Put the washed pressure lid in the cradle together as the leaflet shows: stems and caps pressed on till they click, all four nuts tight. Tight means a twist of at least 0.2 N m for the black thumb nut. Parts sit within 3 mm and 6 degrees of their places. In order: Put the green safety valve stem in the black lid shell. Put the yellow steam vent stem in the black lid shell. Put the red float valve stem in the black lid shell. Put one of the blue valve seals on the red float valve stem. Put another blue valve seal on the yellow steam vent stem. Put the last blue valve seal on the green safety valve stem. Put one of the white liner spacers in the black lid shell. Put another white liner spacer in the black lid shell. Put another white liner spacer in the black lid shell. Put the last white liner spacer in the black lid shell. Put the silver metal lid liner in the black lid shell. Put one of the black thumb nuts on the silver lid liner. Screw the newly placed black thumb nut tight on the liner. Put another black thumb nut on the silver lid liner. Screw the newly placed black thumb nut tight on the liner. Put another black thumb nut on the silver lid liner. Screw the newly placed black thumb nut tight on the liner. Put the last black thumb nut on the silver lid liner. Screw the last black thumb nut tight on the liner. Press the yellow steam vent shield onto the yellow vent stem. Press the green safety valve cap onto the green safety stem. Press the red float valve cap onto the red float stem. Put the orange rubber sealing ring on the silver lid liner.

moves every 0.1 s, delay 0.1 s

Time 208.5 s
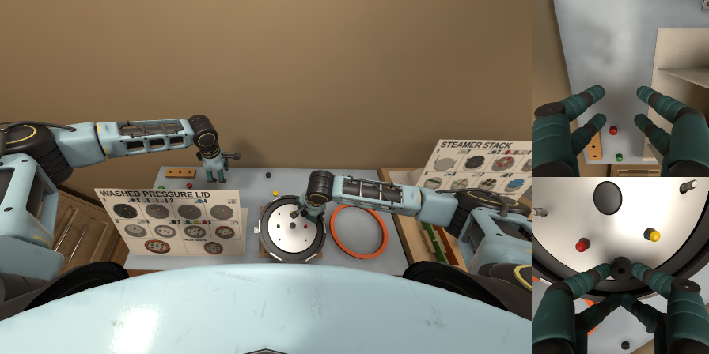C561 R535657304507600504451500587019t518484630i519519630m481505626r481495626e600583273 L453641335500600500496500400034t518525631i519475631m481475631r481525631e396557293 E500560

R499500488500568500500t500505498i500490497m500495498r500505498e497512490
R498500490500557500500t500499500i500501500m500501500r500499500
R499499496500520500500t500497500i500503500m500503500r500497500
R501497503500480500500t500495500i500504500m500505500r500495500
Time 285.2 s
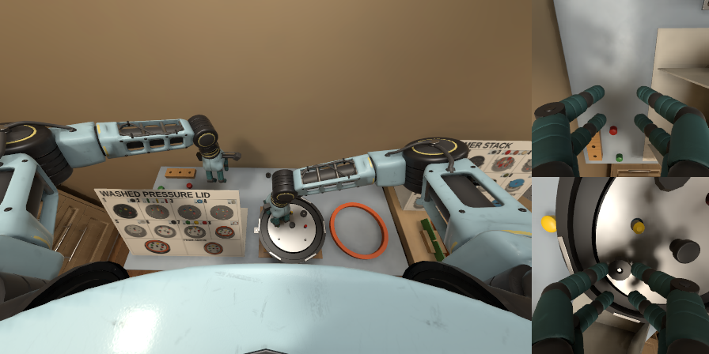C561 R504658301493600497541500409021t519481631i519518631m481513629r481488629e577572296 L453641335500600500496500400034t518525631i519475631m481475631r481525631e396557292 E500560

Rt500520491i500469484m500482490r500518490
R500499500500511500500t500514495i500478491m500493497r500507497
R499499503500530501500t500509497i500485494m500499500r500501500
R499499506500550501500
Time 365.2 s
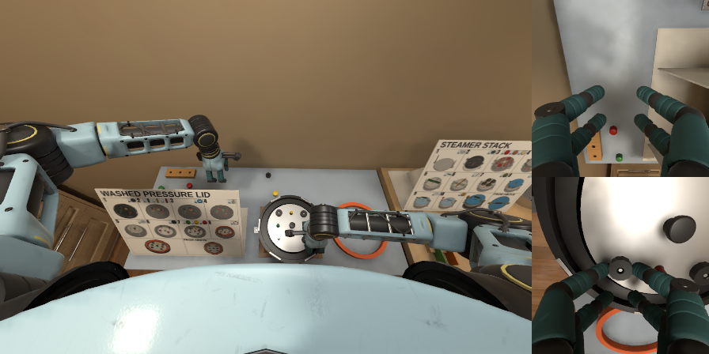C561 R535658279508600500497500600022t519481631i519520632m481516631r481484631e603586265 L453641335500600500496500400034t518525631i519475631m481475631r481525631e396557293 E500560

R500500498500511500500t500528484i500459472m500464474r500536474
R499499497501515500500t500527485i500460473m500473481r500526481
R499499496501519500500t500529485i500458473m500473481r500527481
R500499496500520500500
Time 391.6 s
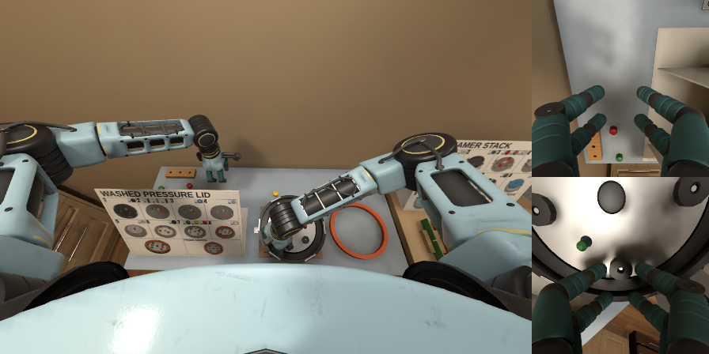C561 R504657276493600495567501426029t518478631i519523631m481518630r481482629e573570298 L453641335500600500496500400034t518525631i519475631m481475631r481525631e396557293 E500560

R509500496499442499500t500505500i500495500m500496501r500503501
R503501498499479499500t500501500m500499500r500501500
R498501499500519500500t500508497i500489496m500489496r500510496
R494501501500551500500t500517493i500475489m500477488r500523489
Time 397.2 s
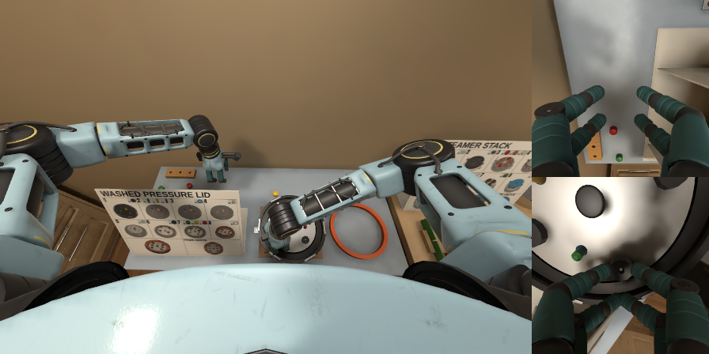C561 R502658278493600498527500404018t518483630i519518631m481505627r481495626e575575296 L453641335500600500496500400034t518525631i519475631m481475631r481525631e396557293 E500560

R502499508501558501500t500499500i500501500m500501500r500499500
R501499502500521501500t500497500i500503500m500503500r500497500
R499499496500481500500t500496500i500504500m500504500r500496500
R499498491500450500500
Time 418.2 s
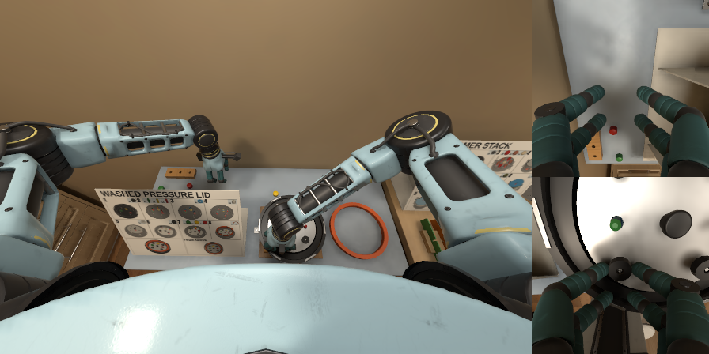C561 R507658275499600492600500496022t519481631i519519631m481513630r481486630e567562302 L453641335500600500496500400034t518525631i519475631m481475631r481525631e396557293 E500560

Rt499507498i500487496m500500501r500500501
Ri500487495
Rt500510497i500484494m500497499r500503499
Ri500483493m500495497r500505497
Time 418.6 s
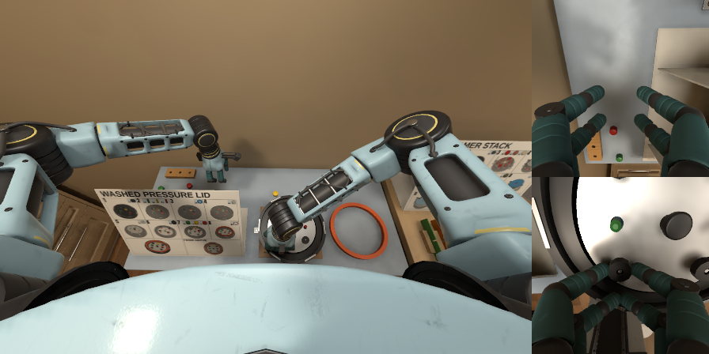C561 R507658275500600491600500496022t519481630i519519631m481507628r481493628e567562302 L453641335500600500496500400034t518525631i519475631m481475631r481525631e396557292 E500560

Rt500511496i500482493r500506497
Ri500481492m500495497
R500499499501504500500t500517493i500473487m500487492r500514492
R499500499501512500500t500523489i500465480m500479486r500521486
R497500499500523500500
R495499500500534500500t500524489i500463479m500478486r500522486
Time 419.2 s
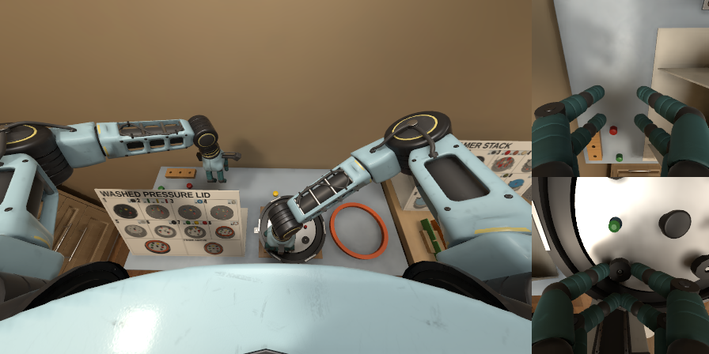C561 R507658275499600492600500491020t519482630i519518631m481505626r481495626e567563302 L453641335500600500496500400034t518525631i519475631m481475631r481525631e396557292 E500560

R495499500500542500500
R494499501500547500500
R494499502500548500500
R494499503501549500500
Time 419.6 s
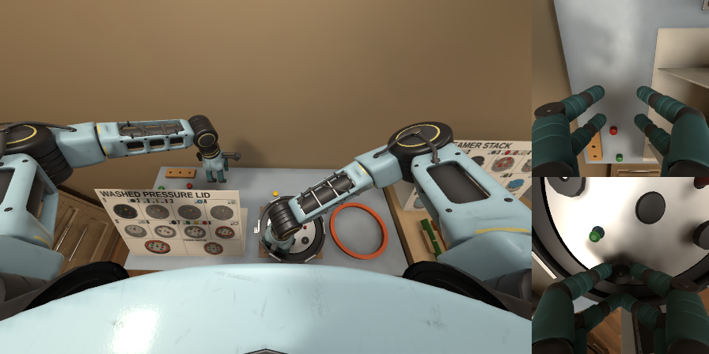C561 R505658275496600493585500448017t519484629i519517630m481505626r481495626e570567300 L453641335500600500496500400034t518525631i519475631m481475631r481525631e396557292 E500560

R494499504501549500500
R494499505501549501500
R494500506501548501500
R495500507501548501500
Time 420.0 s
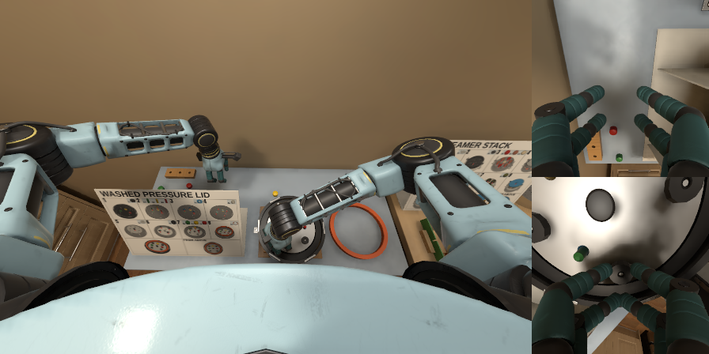C561 R503658277493600496543499410017t519484629i519518631m481505626r481495626e574573296 L453641335500600500496500400034t518525631i519475631m481475631r481525631e396557292 E500560

R496500507500548500500t500521490i500463478
R496500508500549500500
R496500508501543501500t500512495i500478490m500487493r500513493
R497500498500488500500t500501500i500498500m500499500r500501500
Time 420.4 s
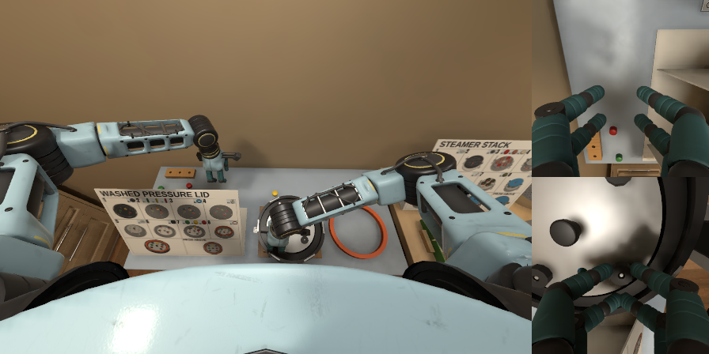C561 R503658280493600500487499401017t519485629i519518631m481505626r481495626e577579293 L453641335500600500496500400034t518525631i519475631m481475631r481525631e395557293 E500560

Rt500498500i500501500m500502500r500498500
R498500497t500497500i500503500m500504500r500496500
Rt500496500i500503500m500504500r500496500
Rr500497500
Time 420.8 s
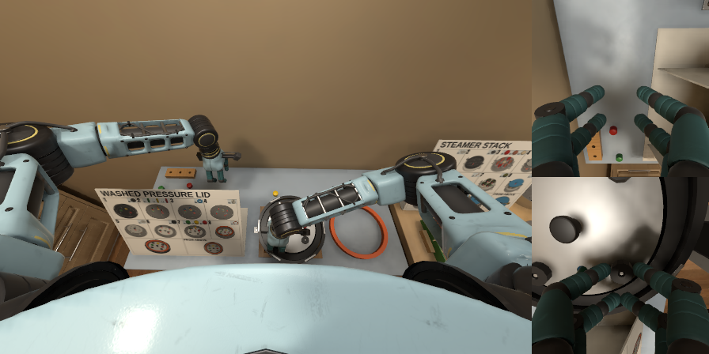C561 R503659279493600499497499400024t519482630i519522631m481508627r481492627e578578293 L453641335500600500496500400034t518525631i519475631m481475631r481525631e396557293 E500560

Rt500499500i500501499
Rt500498500i500502499m500508501r500492501
R501499499t500497501i500501500m500511503r500489503
R501498499500495500500t500497501i500501500m500511503r500489503
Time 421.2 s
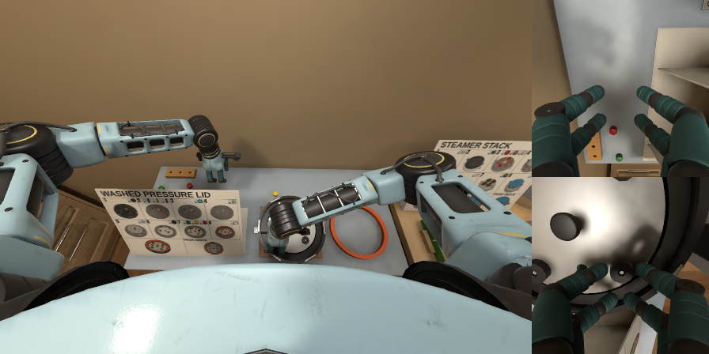C561 R503658279493600499498499400029t519479630i519524631m481512627r481488627e577578293 L453641335500600500496500400034t518525631i519475631m481475631r481525631e396557293 E500560

R501498496500482500500t500497501m500508503r500492503
R501499493500465500500
R502500491500448500500m500503501r500497501
R504500490500440500500
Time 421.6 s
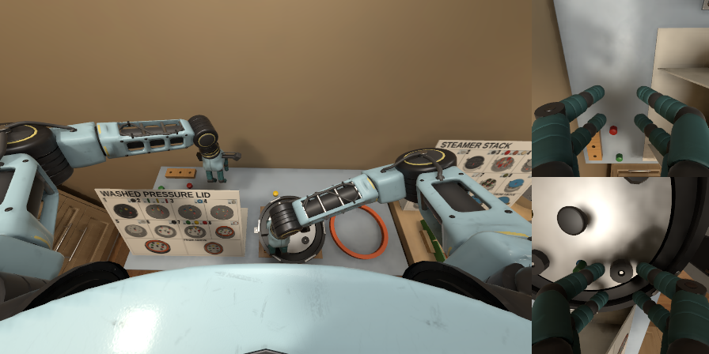C561 R503658278493600498517499401033t519475631i519525631m481523631r481477631e577576294 L453641335500600500496500400034t518525631i519475631m481475631r481525631e396557293 E500560

R505500492500443500500
R505499494500455500500m500501500r500499500
R503499497500473500500
hold
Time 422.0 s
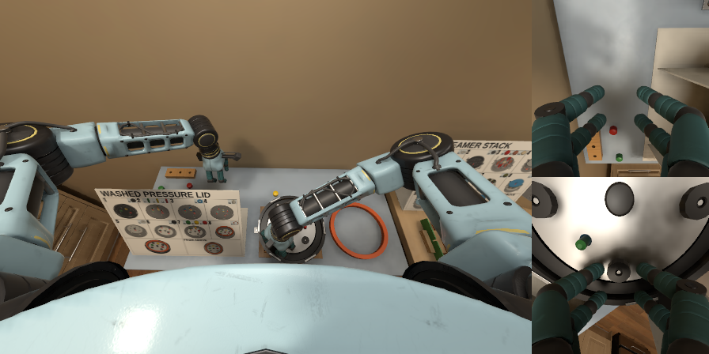C561 R504658276496600494574499433034t519475631i519525631m481524631r481476631e572570299 L453641335500600500496500400034t518525631i519475631m481475631r481525631e396557293 E500560

hold
hold
hold
R498501499500515501500
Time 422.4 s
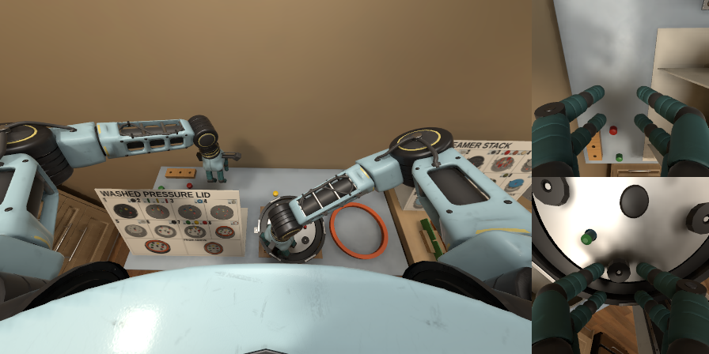C561 R505658275496600494581499441034t519475631i519525631m481525631r481475631e572569299 L453641335500600500496500400034t518525631i519475631m481475631r481525631e396557293 E500560

R495502500500528502500t500506500i500494500m500494500r500506500
R495502501500531502500t500512500i500488500m500488500r500512500
R497501501500525501500t500503499i500495499m500495499r500505499
R499500501500516500500t500510495i500483493m500483493r500517493
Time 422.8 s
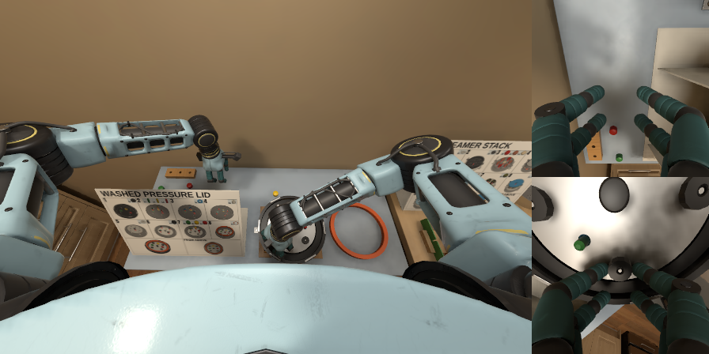C561 R503659276493600495561500421022t519481632i519519631m481518631r481482631e573572297 L453641335500600500496500400034t518525631i519475631m481475631r481525631e396557293 E500560

R500500500500510500500t500521490i500469483m500471484r500529484
R499500501500510500500t500527486i500461475m500465476r500535476
R499499501501514500500m500475483r500525483
R499499501501518500500t500528486i500460474m500474482r500526482
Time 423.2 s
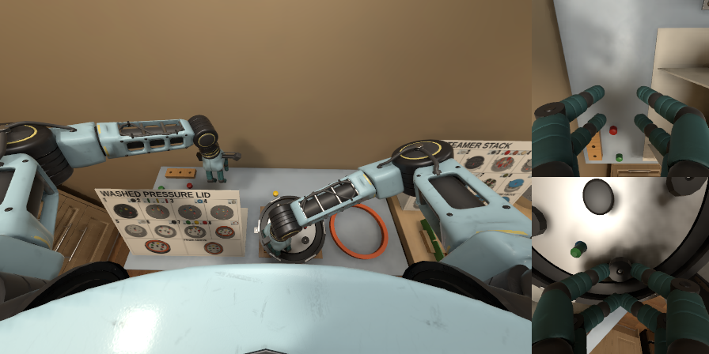C561 R503659276493600496550500413019t519483630i519517630m481505625r481495625e575574296 L453641335500600500496500400034t518525631i519475631m481475631r481525631e396557293 E500560

R499499502500521500500t500527486
R499499502500522500500
R499499502500522500500
R500499501501518500500
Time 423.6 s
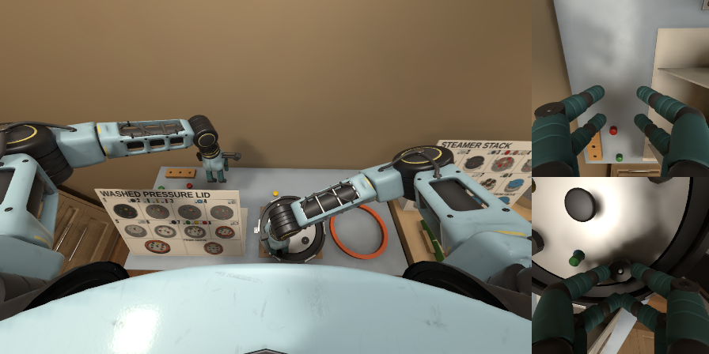C561 R502659277492600497529500404018t517483629i519517630m481505626r481495626e576576295 L453641335500600500496500400034t518525631i519475631m481475631r481525631e396557292 E500560

R500500498500496500500
hold
hold
hold
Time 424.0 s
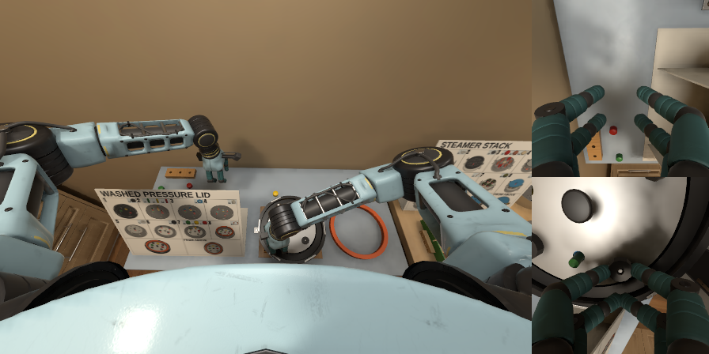C561 R502659278492600498526500403018t517483629i519517630m481505626r481495626e576577294 L453641335500600500496500400034t518525631i519475631m481475631r481525631e396557293 E500560

hold
R500499499500504500500
R500499499500507500500
R500499500500509500500
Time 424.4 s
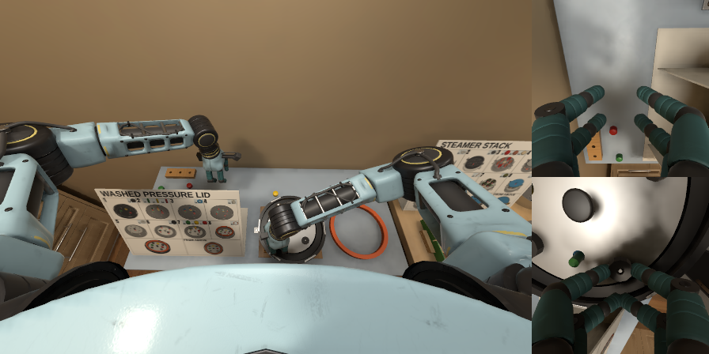C561 R502659278492600497525500403018t518483629i519517630m481505626r481495626e576577294 L453641335500600500496500400034t518525631i519475631m481475631r481525631e396557292 E500560

R500500500501510500500
R500500500501511500500i499460473
R500499500500511500500i499460473
R500500499500499500500i499460473
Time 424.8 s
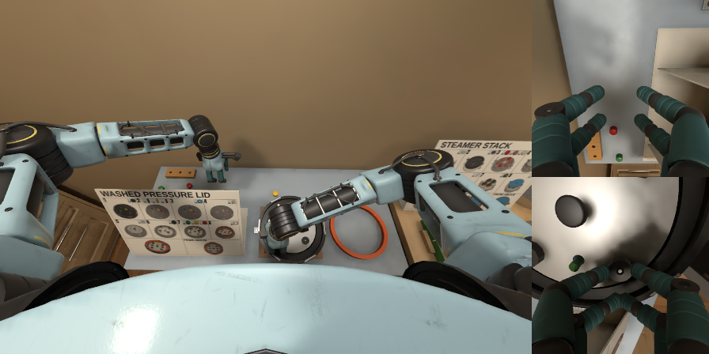C561 R502659278492600499516500401018t517483629i519517630m481505626r481495626e576578294 L453641335500600500496500400034t518525631i519475631m481475631r481525631e396557292 E500560

Ri498460473
Ri498460473
Ri498460473
Ri498460473
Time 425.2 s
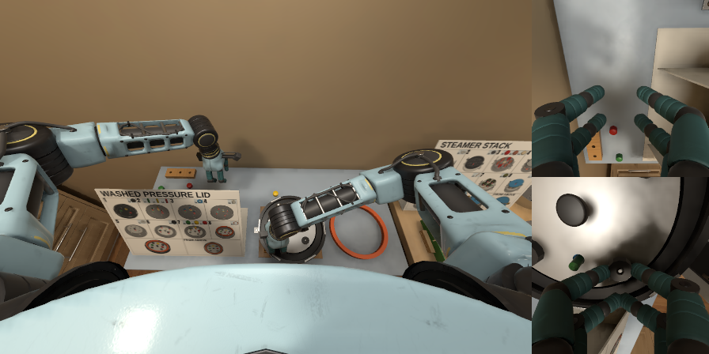C561 R502659278492600498517500402018t517483629i519517630m481505626r481495626e576577294 L453641335500600500496500400034t518525631i519475631m481475631r481525631e396557293 E500560

Rt501521491i498468482m500480487r500520487
R500499499t501507498i499488496m500493497r500507497
R500498499t500499500i500501500m500501500r500499500
R500495499t500497500i500503500m500503500r500497500
R501492499t500496500i500505500m500504500r500496500
R501486499t501494500i500506500m500512502r500488502
R501481500t501495501m500514504r500486504
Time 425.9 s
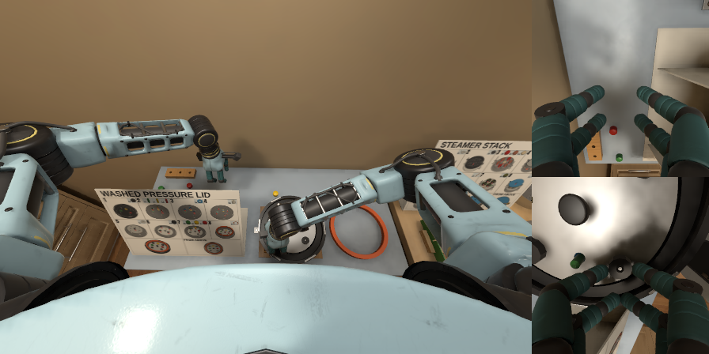C561 R502658278492600498517500401026t517479630i519521630m481508626r481492626e577577294 L453641335500600500496500400034t518525631i519475631m481475631r481525631e396557293 E500560

R500478509500502500500t501498501i500502501m500512504r500488504
R500478521500506499500m500508503r500492503
R499483540500516499500m500505501r500495501
R500488556500527498500
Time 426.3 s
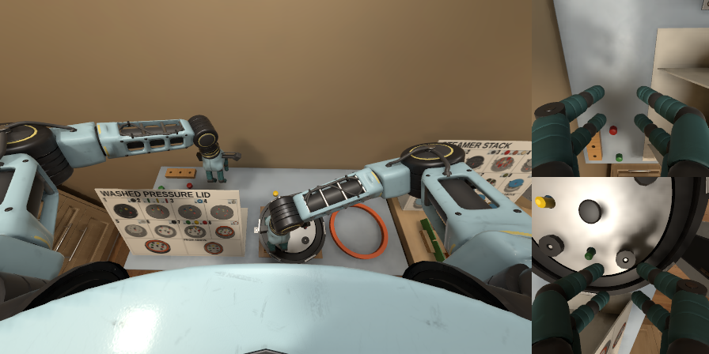C561 R502651281492600499514500401034t518475631i519525631m481522631r481478631e578573295 L453641335500600500496500400034t518525631i519475631m481475631r481525631e396557293 E500560

R500494564500537498500
R500497567500542497500
R501500566500544497500
R503502566500545497500
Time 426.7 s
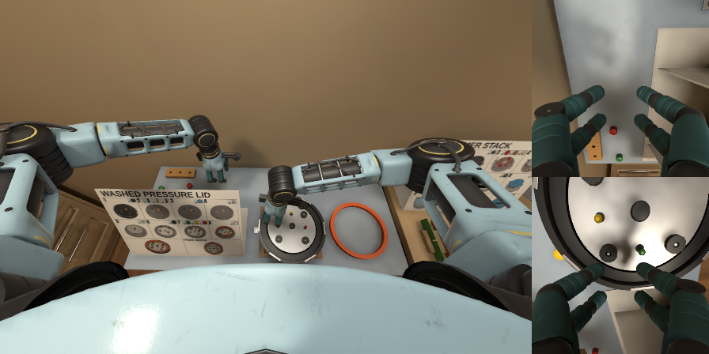C561 R502648299494600500482499402034t518475631i519525631m481524631r481475631e578571296 L453641335500600500496500400034t518525631i519475631m481475631r481525631e396557293 E500560

R503509565500545497500
R504517562500544498500
R504529550500538498500e472512502
R504537534500531499500
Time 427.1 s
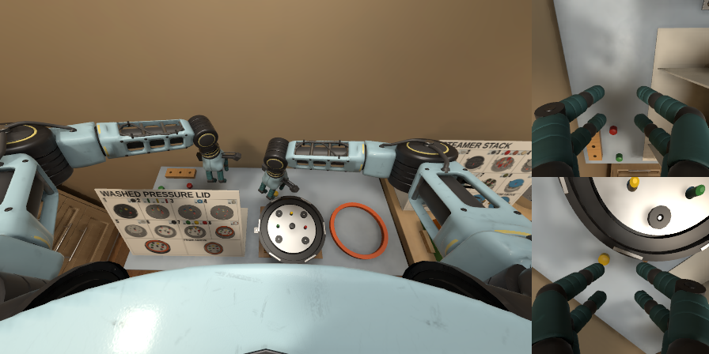C561 R503650322499600501434500425034t518475631i519525631m481525631r481475631e572574297 L453641335500600500496500400034t518525631i519475631m481475631r481525631e396557292 E500560

R503536518501519499500
R502529506501510500500
R501517500
hold
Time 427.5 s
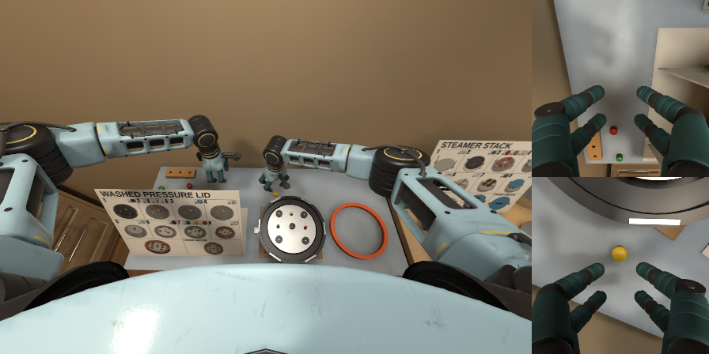C561 R504662334501600499412500452034t518475631i519525631m481525631r481475631e564578296 L453641335500600500496500400034t518525631i519475631m481475631r481525631e396557292 E500560

R501502499
hold
hold
R501507499501498500500
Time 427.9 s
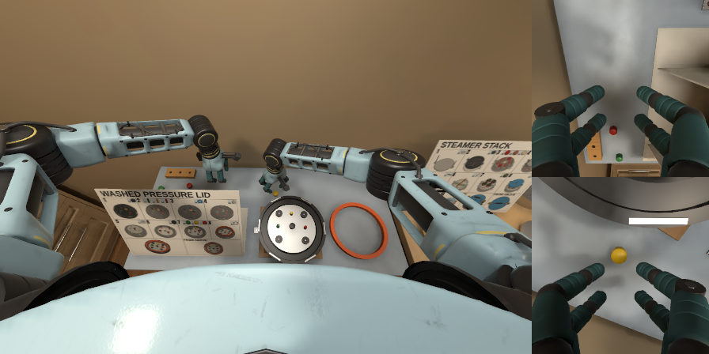C561 R504664334500600500412500453034t518475631i519525631m481525631r481475631e563579296 L453641335500600500496500400034t518525631i519475631m481475631r481525631e396557292 E500560

R501515498
R501523498500497500500
R501526498500498500500
R501523499
